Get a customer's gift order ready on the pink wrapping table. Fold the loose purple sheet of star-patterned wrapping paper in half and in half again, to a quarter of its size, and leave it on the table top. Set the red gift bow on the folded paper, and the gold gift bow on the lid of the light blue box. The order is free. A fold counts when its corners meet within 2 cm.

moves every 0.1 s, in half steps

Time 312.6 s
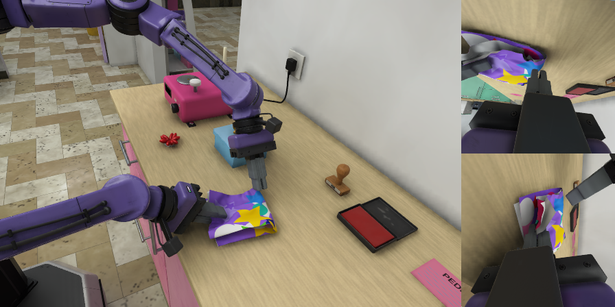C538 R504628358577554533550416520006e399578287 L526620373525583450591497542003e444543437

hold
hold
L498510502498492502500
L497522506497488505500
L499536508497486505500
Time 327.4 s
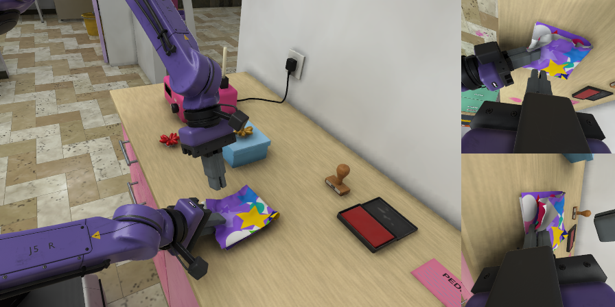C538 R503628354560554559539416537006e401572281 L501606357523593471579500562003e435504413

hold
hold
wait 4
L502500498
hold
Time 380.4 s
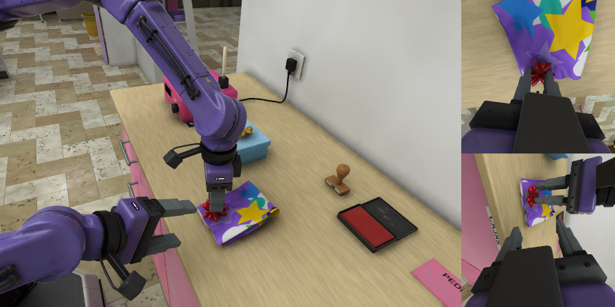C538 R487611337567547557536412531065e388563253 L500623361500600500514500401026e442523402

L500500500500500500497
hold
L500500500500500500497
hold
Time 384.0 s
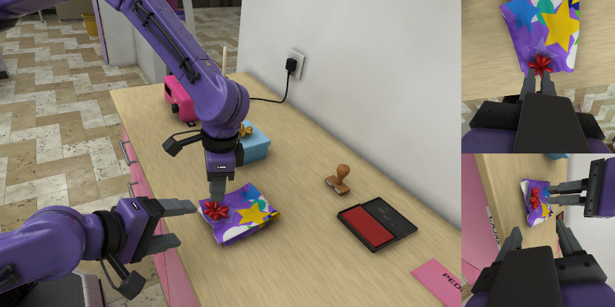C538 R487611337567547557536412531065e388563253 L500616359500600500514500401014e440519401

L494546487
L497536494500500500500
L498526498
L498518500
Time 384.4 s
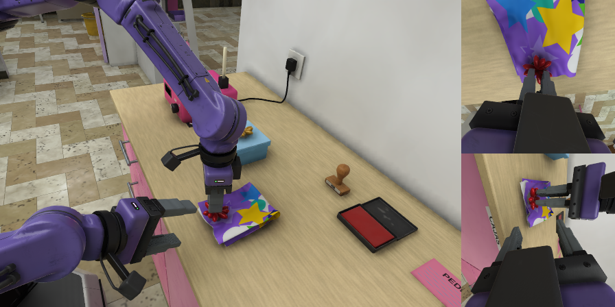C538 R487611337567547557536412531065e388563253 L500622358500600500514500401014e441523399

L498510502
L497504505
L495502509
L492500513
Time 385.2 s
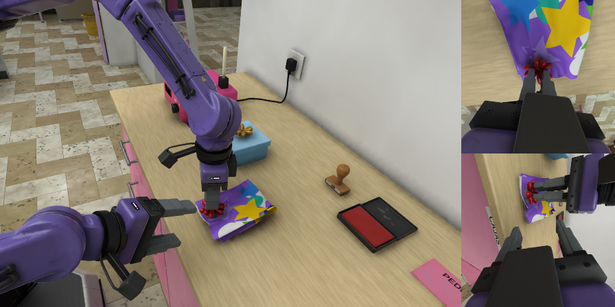C538 R487611337567547557536412531065e388563253 L498623361500600500514500401014e441521401

L498500502
hold
hold
L500494500
L500490500
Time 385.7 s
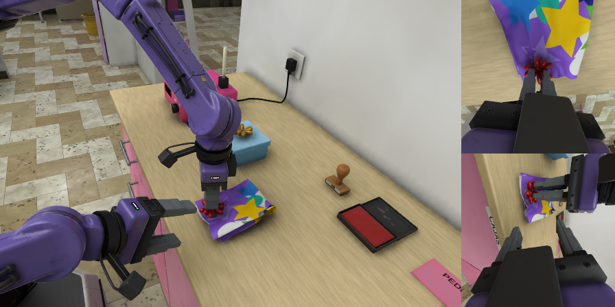C538 R487611337567547557536412531065e388563253 L498622361500600500514500401014e441520401

L500484500
L500482500500502500540
L500482500500514500540e502494512
L500484500500528500540
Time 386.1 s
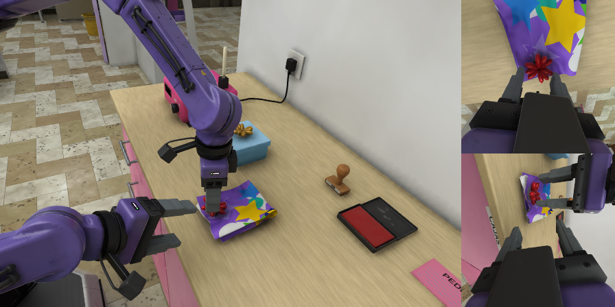C538 R487611337567547557536412531065e388563253 L498620361500600500511500401058e440519402

L502486502500540500523
L502486502500544500500
L502486502500546500500
L502486500500544500500
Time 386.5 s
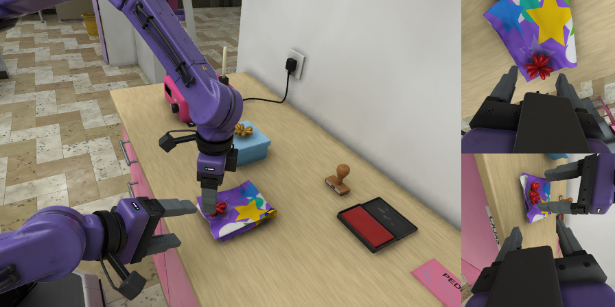C538 R487611337567547557536412531065e388563253 L498617362500600500487500401073e441519404

L500490500500532500500
hold
hold
L500500500
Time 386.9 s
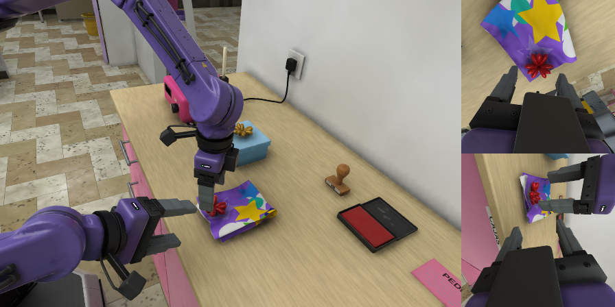C538 R487611337567547557536412531065e388563253 L498616362500600500476500403073e441518406

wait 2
L502516498
L505530495
L505544495
L504544497
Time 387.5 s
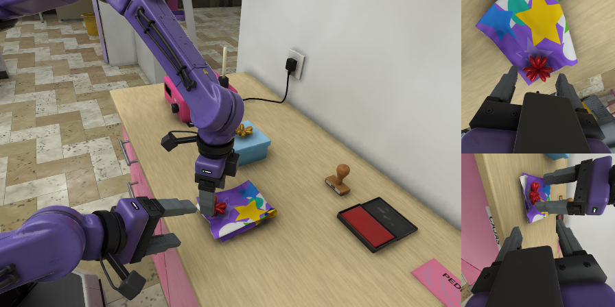C538 R487611337567547557536412531065e388563253 L499620361500600500476500403073e442521404

L500536502
L501522506
L499512510
L500504514
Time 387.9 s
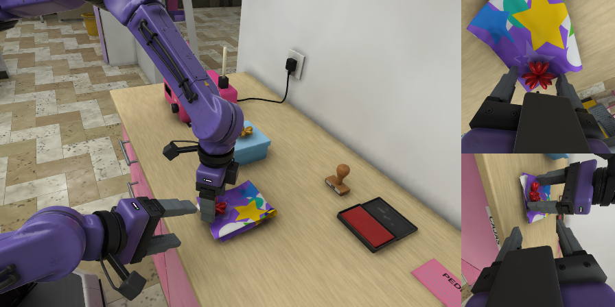C538 R487611337567547557536412531065e388563253 L499625362500600500476500403073e443524404

L500502516
L502498518
L502498518
L500498518
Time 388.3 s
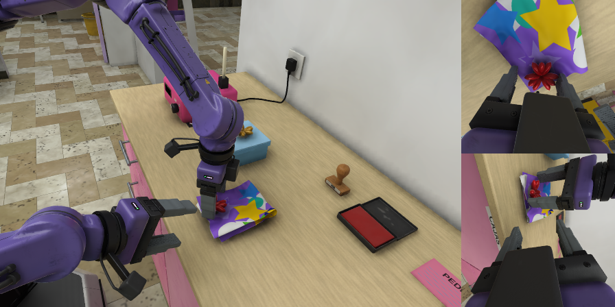C538 R487611337567547557536412531065e388563253 L499625364500600500476500403073e443523405

hold
hold
hold
hold
L501498496500492500500
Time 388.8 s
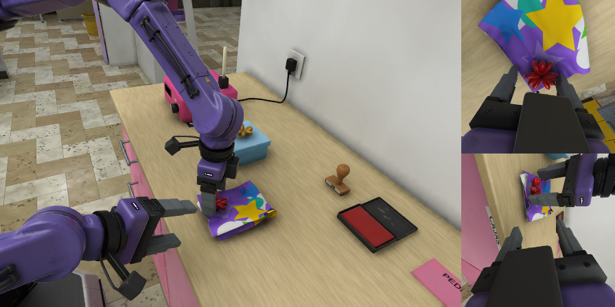C538 R487611337567547557536412531065e388563253 L499625366500600500476500403073e443523406

L503498494500482500500
L505502489500472500500
L503508490500468500500
L501512492500474500500
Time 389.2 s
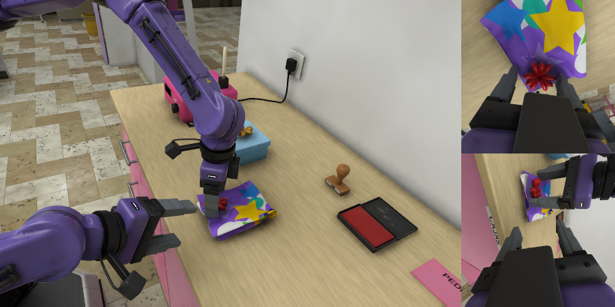C538 R487611337567547557536412531065e388563253 L500625364500600500488500401073e442524404

L499512496
hold
L500504500
hold
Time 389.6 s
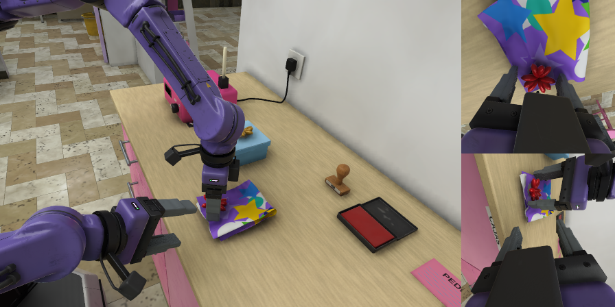C538 R487611337567547557536412531065e388563253 L500627364500600500495500400073e442524403

hold
hold
hold
hold
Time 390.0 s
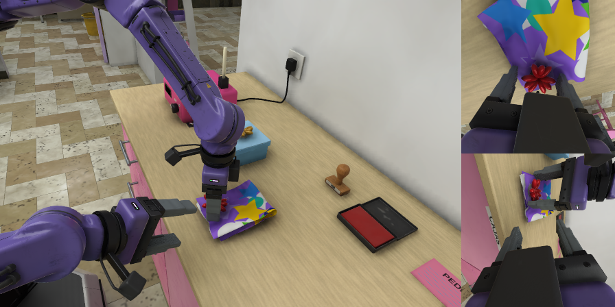C538 R487611337567547557536412531065e388563253 L500627364500600500495500400073e443525403

L500500500500500500497
L500500500500500500509
L500500500500500500497
hold
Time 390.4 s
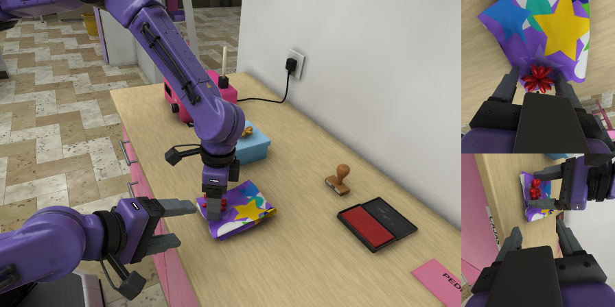C538 R487611337567547557536412531065e388563253 L500627364500600500495500400067e443525403

L498500500500500500497
hold
L500500500500500500497
hold
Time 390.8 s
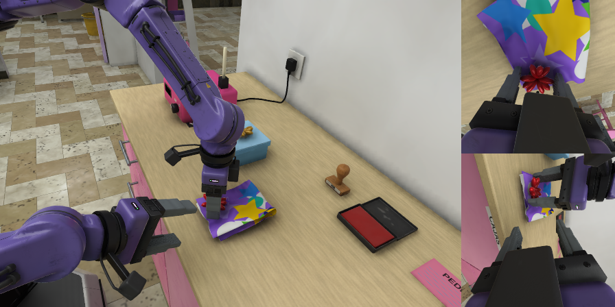C538 R487611337567547557536412531065e388563253 L500627364500600500495500400061e443525403

L500500500500500500497
hold
hold
hold
hold
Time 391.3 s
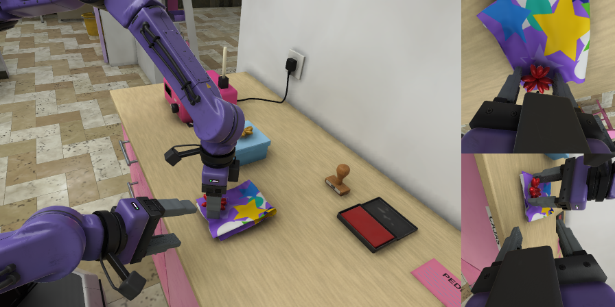C538 R487611337567547557536412531065e388563253 L500627364500600500495500400058e443525403

L500500500500500500497
L500498500500500500496
L500492500500500500509
L500484500500500500497e501494508
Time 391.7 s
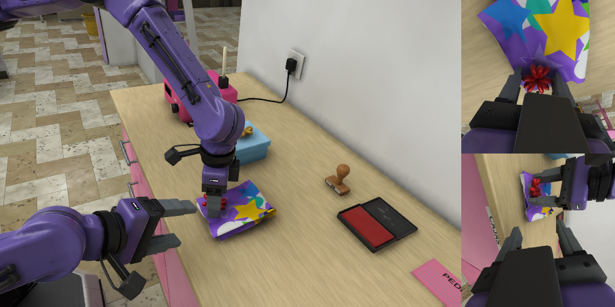C538 R487611337567547557536412531065e388563253 L500626364500600500495500400056e442524403

L498476502
L496472503
L494478503
L496486503
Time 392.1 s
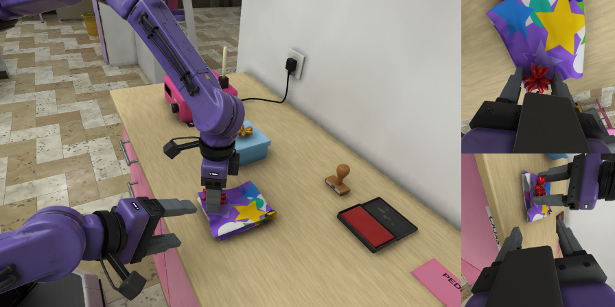C538 R487611337567547557536412531065e388563253 L499622364500600500494500400054e442522405

L498494500
hold
hold
L500500500500500500503
hold
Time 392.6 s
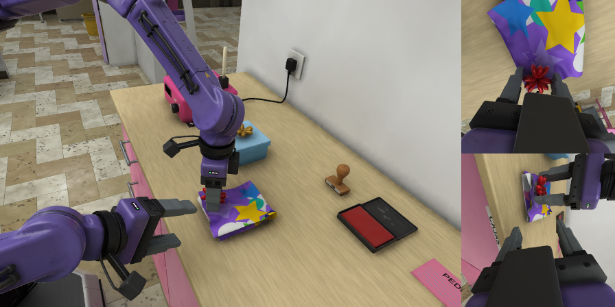C538 R487611337567547557536412531065e388563253 L499622364500600500495500400056e442521405

L496492503500500500497
L492486503
L487484506
L483492508
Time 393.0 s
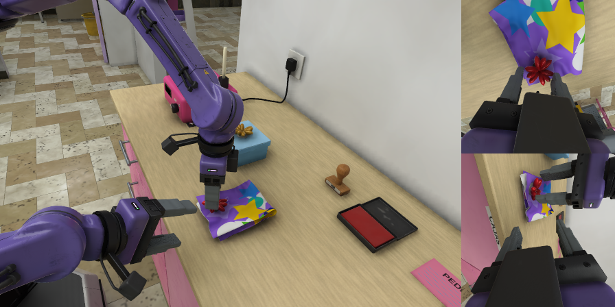C538 R487611337567547557536412531065e388563253 L498620365500600500495500400053e441519406

L485506508
L489518506
L492526503
L494530501
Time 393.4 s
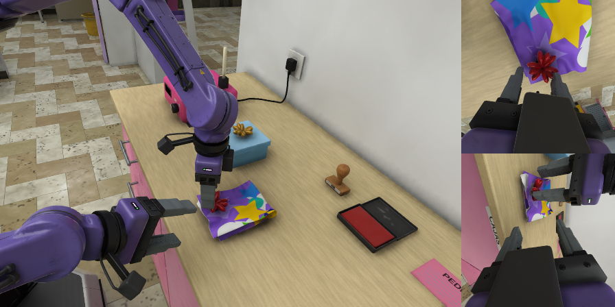C538 R487611337567547557536412531065e388563253 L496622366500600500495500400053e441519406

L496528501
L498522500
L498516500
L500510500
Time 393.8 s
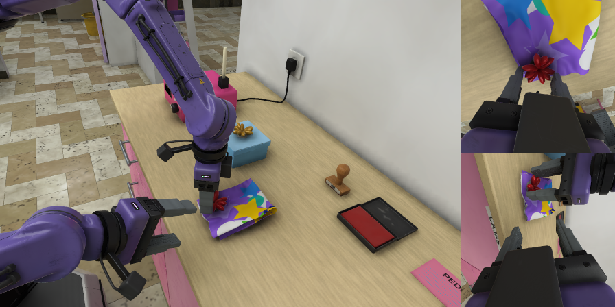C538 R487611337567547557536412531065e388563253 L496626366500600500495500400053e442521406

hold
L500504502
hold
hold
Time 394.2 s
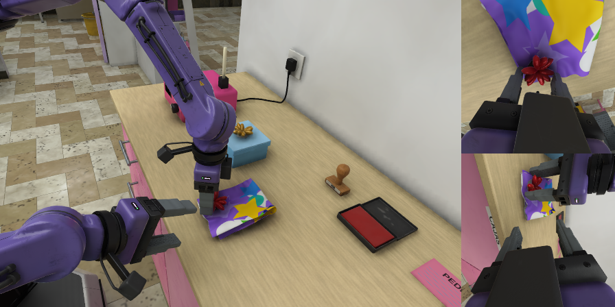C538 R487611337567547557536412531065e388563253 L496627366500600500495500400053e442521405

L500500500
hold
hold
hold
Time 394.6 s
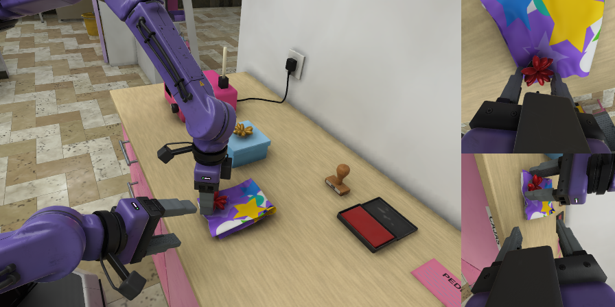C538 R487611337567547557536412531065e388563253 L496627366500600500495500400053e442521405

L500498500500498500520
L500496500
L500494500
L498494500
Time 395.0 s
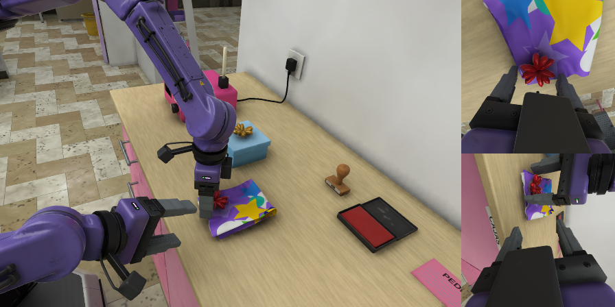C538 R487611337567547557536412531065e388563253 L496627366500600500495500400073e442521405

L498492500
L500490500
L500488500
L500486500
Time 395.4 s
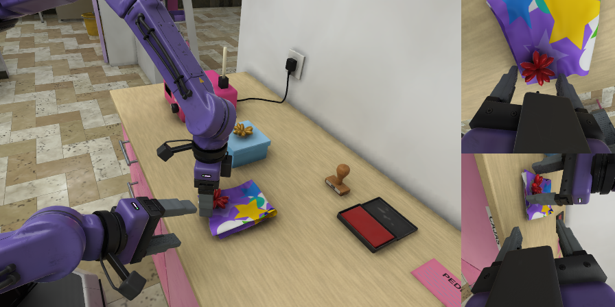C538 R487611337567547557536412531065e388563253 L496625366500600500495500400073e442520406

L500486500
L500488500
L500492500
hold
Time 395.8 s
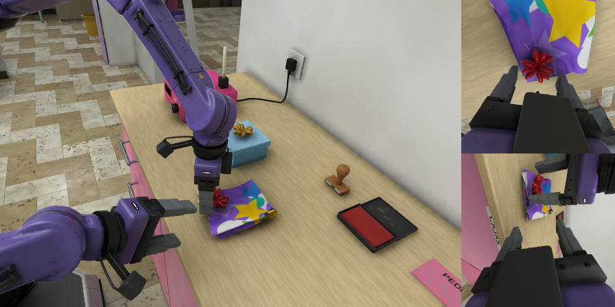C538 R487611337567547557536412531065e388563253 L496623366500600500495500400073e441519406

hold
hold
L506498501500514500506
L514498500500528500504
L520500501500540500500
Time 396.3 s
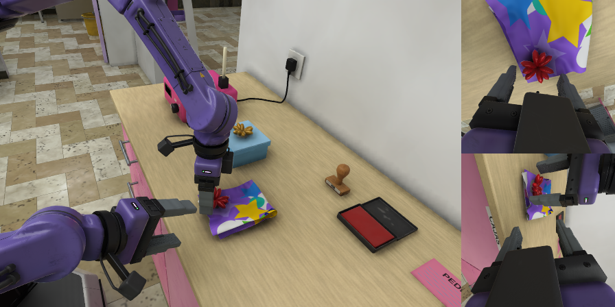C538 R487611337567547557536412531065e388563253 L497623366500600500490500401077e442519406

L522504501500542500496
L518510501500530500500
L510514501
L502518500500506500500
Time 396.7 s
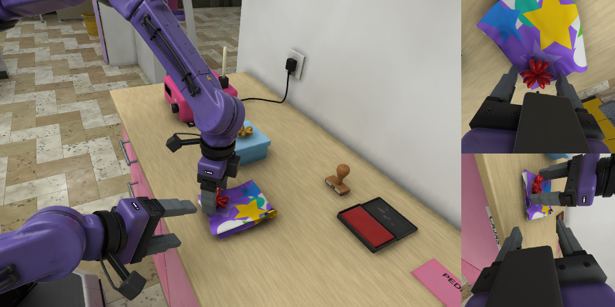C538 R487611337567547557536412531065e388563253 L500624366500600500472500404073e443523407

L500516498
L500512500
L500506500500500500497
hold
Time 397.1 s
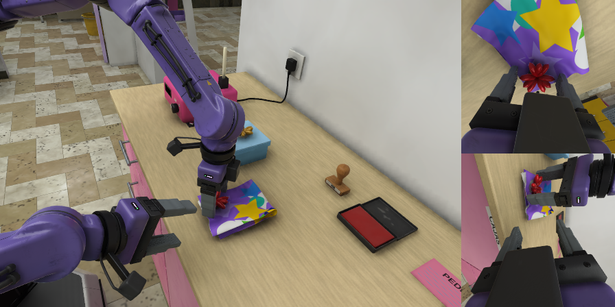C538 R487611337567547557536412531065e388563253 L500626366500600500471500404073e443525406

hold
hold
L500500500
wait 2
L500500500500500498497
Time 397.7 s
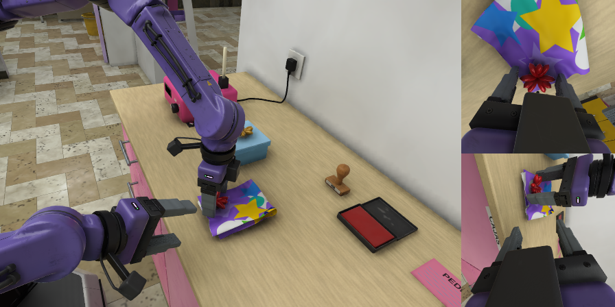C538 R487611337567547557536412531065e388563253 L500627366500600500471500404070e443525406

L500500500500500498509
L500500500500500498497
hold
hold
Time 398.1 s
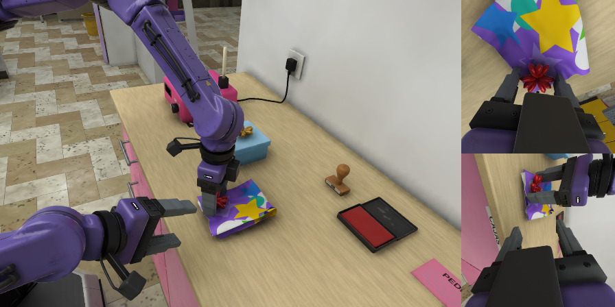C538 R487611337567547557536412531065e388563253 L500627366501600500471500404064e443524406

L500500500500500500497
hold
L500498500500500500497
L500492500
L500482500
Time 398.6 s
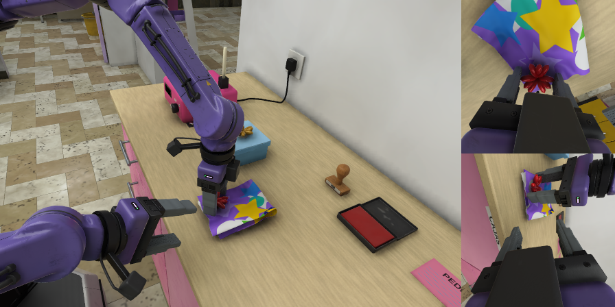C538 R487611337567547557536412531065e388563253 L500626366501600500471500404059e443524406

L500474500
L498468500
L498466500500500500497
L498466502500500500496e496480515
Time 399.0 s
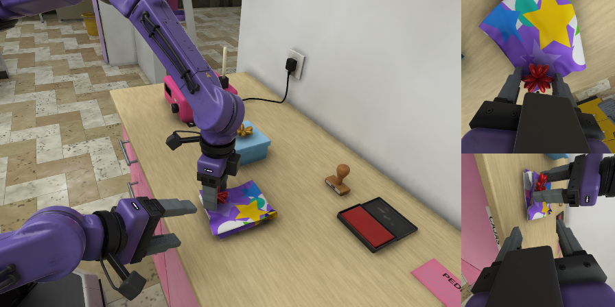C538 R487611337567547557536412531065e388563253 L500622366501600500471500404057e442521407

L496476503500500500509
L498486500500500502497
hold
hold
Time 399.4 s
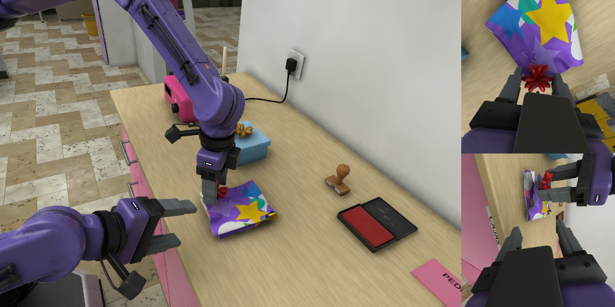C538 R487611337567547557536412531065e388563253 L499619366500600500471500404055e442520409

L500500500500500500496
L500500500500500500509
L500498500500500498497
hold
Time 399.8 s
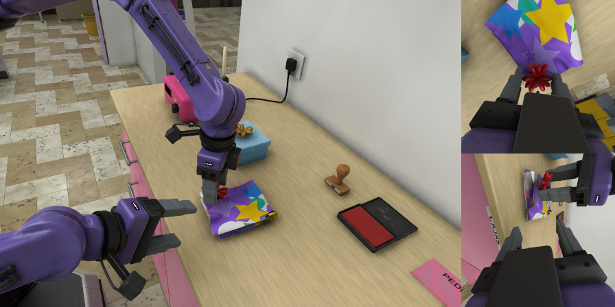C538 R487611337567547557536412531065e388563253 L500619366500600500471500404053e442520409

L500500500
L500500500500500500496
L500500500500500500509
L498500500500500500497
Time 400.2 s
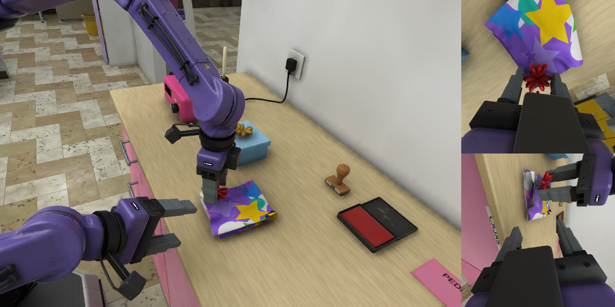C538 R487611337567547557536412531065e388563253 L500619366501600500471500404051e442520409

hold
hold
L496500503500500502496
L494500503500500502509
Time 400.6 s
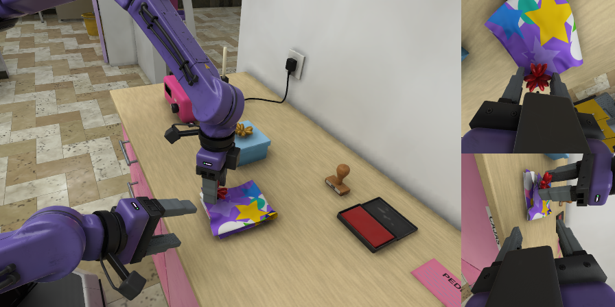C538 R487611337567547557536412531065e388563253 L499619366501600500471500404049e442519409

L491508505
L488516504
L490516503
hold
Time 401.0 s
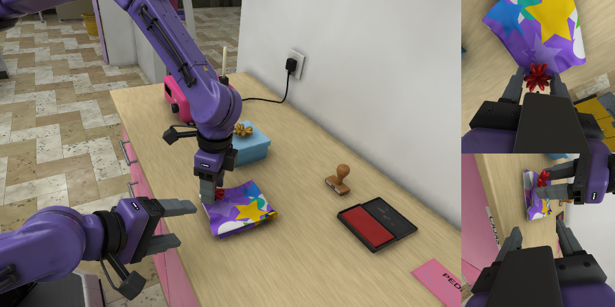C538 R487611337567547557536412531065e388563253 L498621367500600500471500404049e442519409

hold
hold
L496510501
L494520501
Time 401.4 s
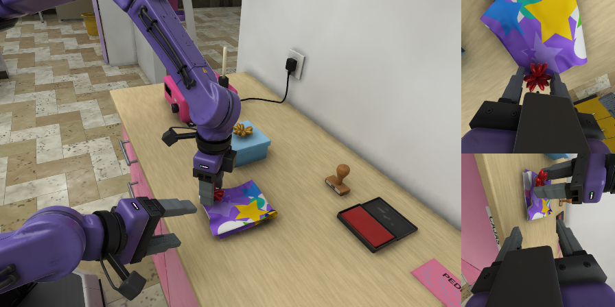C538 R487611337567547557536412531065e388563253 L497622367500600500471500404049e442520409

L492528501
L492528501
L494524501
L496520499
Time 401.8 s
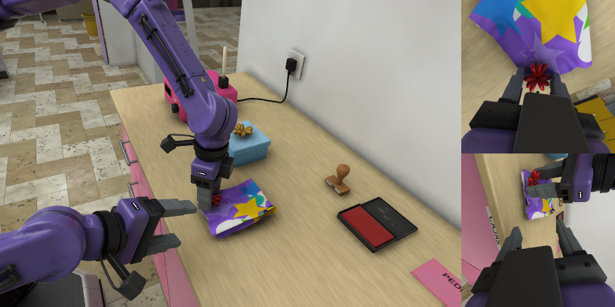C538 R487611337567547557536412531065e388563253 L496626367500600500471500404049e443521408

hold
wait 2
L500500500
hold
hold
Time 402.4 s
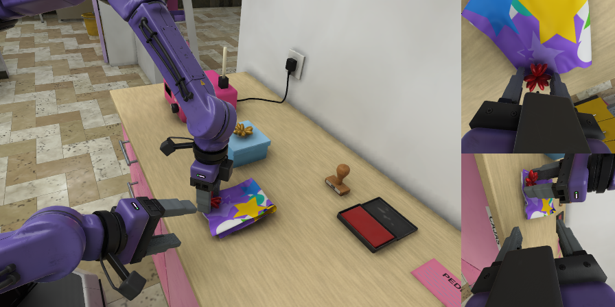C538 R487611337567547557536412531065e388563253 L496627367500600500471500404049e443522408

hold
L500500500500500500522
hold
L500498502
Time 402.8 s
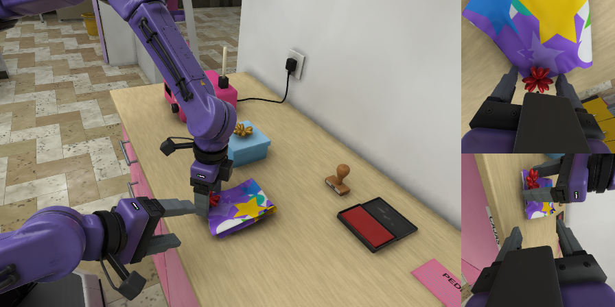C538 R487611337567547557536412531065e388563253 L496627367500600500471500404071e443522408

L500494502
L500488502
L500484500
L500480500
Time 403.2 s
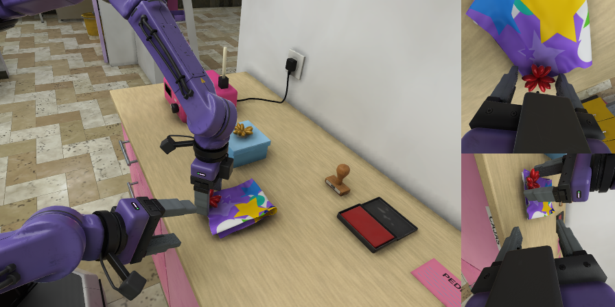C538 R487611337567547557536412531065e388563253 L496626367500600500471500404071e443521408

L500476500
L500470500
L500464500
L500460500
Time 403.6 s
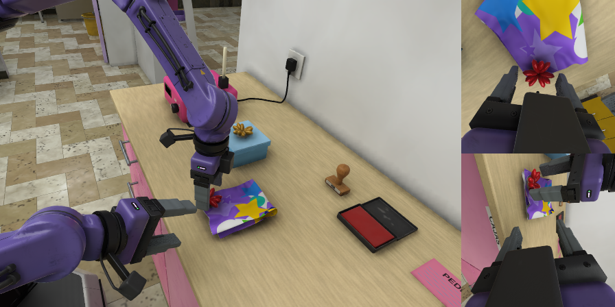C538 R487611337567547557536412531065e388563253 L496622367500600500471500404071e442519409

L500458500
L500468500
hold
hold
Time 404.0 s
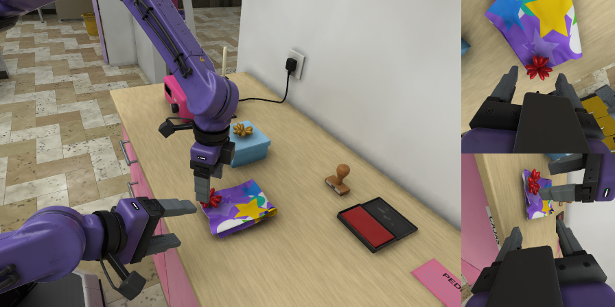C538 R487611337567547557536412531065e388563253 L496616367500600500471500404071e441515410

hold
hold
R491494491500500500515 L500472502500500500509
R481486480500500500525 L496440503500500500519
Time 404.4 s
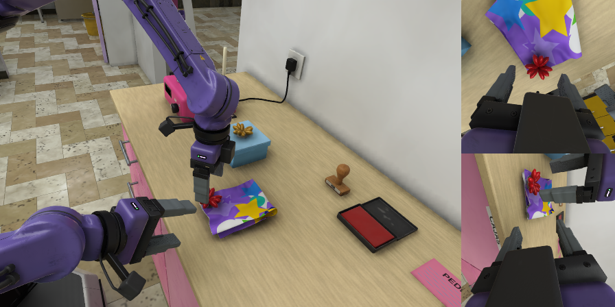C538 R486610337567547557536412531079e388563253 L497614367500600500471500404090e441515410

R469476464 L486404502e475442526
R459468451500500500503 L470384500500500498504e464426531
R454464442 L445382498500500500500
R453464438 L423388499
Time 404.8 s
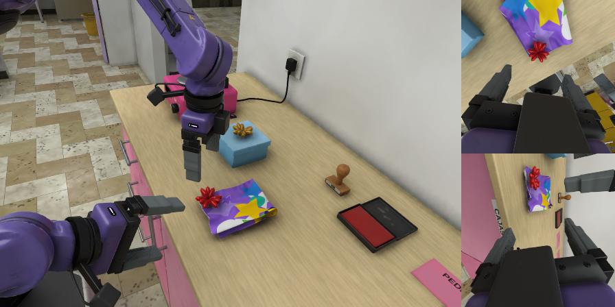C538 R480606329567547557536412531093e382560246 L491597367501600500471500404094e435504414

R458468443 L407406499
R467472452 L403424499
R479480469 L427452500
R490490483 L458476502
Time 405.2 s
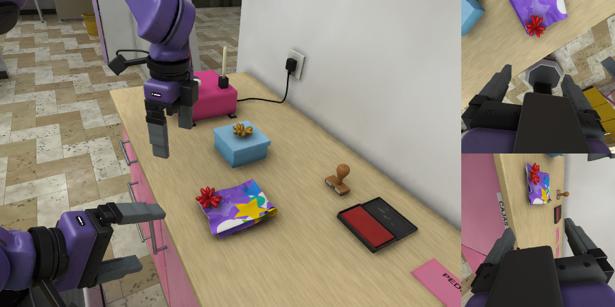C538 R475601321567547557536412531093e375554239 L478585366501600500471500404094e426491419

hold
hold
hold
hold
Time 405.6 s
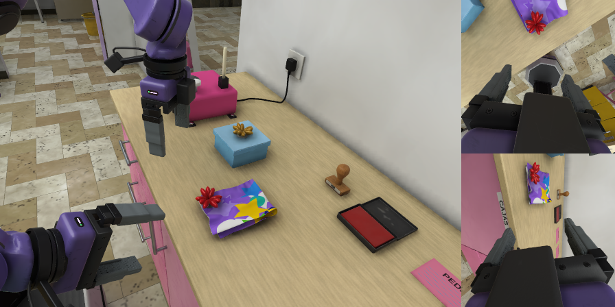C538 R475601321567548557536412531093e375553239 L477585367500600500471500404094e424490419

hold
hold
L498500500
hold
